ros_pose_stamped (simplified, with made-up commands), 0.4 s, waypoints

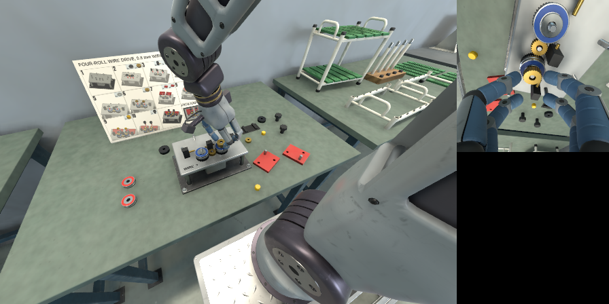R 634 28 131, 11 -26 -96, 94 35 1, 29, tips 19 -23 146, 18 23 147, -18 23 146, -18 -23 147. Base. Head -24 48. Camera 316 158 443, 61 -27 -74, -41 -91 0
pose: {position: {x: 0.6341, y: 0.0275, z: 0.1305}, orientation: {x: 0.565, y: 0.812, z: -0.078, w: 0.121}}
gripper: {position: 0.0293}
thumb: {thumb_x: 0.0187, thumb_y: -0.0227, thumb_z: 0.1463}
index: {index_x: 0.0184, index_y: 0.0226, index_z: 0.1465}
middle: {middle_x: -0.0184, middle_y: 0.0226, middle_z: 0.1464}
ring: {ring_x: -0.0184, ring_y: -0.0228, ring_z: 0.1469}
base: {forward: 0.0000, left: 0.0000, turn_left: 0.000}
head: {pan: -0.420, tilt: 0.836}

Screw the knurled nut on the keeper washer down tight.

pose: {position: {x: 0.6369, y: 0.0288, z: 0.1267}, orientation: {x: 0.494, y: 0.857, z: -0.068, w: 0.127}}
gripper: {position: 0.0295}
index: {index_x: 0.0184, index_y: 0.0228, index_z: 0.1466}
middle: {middle_x: -0.0184, middle_y: 0.0225, middle_z: 0.1460}
ring: {ring_x: -0.0184, ring_y: -0.0227, ring_z: 0.1469}
base: {forward: 0.0000, left: -0.0001, turn_left: 0.000}
head: {pan: -0.423, tilt: 0.836}
